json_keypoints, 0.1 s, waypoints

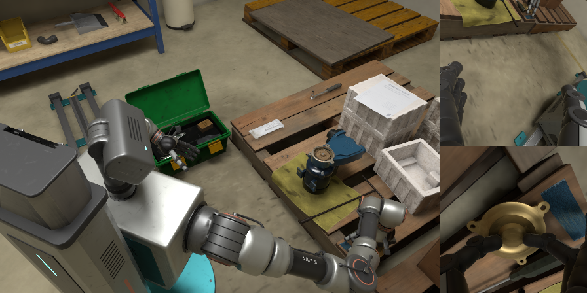R 500 -670 161, 0 -1 -100, -37 93 -1, 24, tips 0 -23 129, 23 94 136, 0 19 131, -23 96 134. L 487 98 339, -3 -86 -51, -87 -23 43, 126, tips 0 76 145, 23 -74 147, 0 -74 147, -23 -74 147. Base. Camera -292 -444 1399, 62 31 -72, 41 -91 -4
{"right": {"points": [499.8, -669.0, 281.3, 508.4, -690.3, 161.5, 492.3, -649.6, 161.2], "thumb": [0.0, -22.8, 129.3], "index": [23.0, 93.7, 136.3], "middle": [0.0, 18.6, 130.8], "ring": [-23.0, 96.5, 134.5]}, "left": {"points": [490.5, 200.9, 399.7, 423.9, 80.7, 370.3, 551.0, 114.6, 306.8], "thumb": [0.0, 75.7, 144.9], "index": [23.0, -74.1, 146.5], "middle": [0.0, -74.1, 146.5], "ring": [-23.0, -74.1, 146.5]}, "base": [0.0, 0.0, 0.000]}

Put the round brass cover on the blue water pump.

{"right": {"points": [500.1, -669.7, 295.5, 506.1, -684.2, 175.6, 495.3, -656.7, 175.4], "thumb": [0.0, -14.3, 125.4], "index": [23.0, 85.4, 141.1], "middle": [0.0, 6.1, 124.8], "ring": [-23.0, 90.0, 139.2]}, "left": {"points": [490.4, 200.9, 399.5, 423.8, 80.7, 370.1, 551.0, 114.6, 306.7], "thumb": [0.0, 75.8, 144.8]}, "base": [0.0, 0.2, 0.000]}
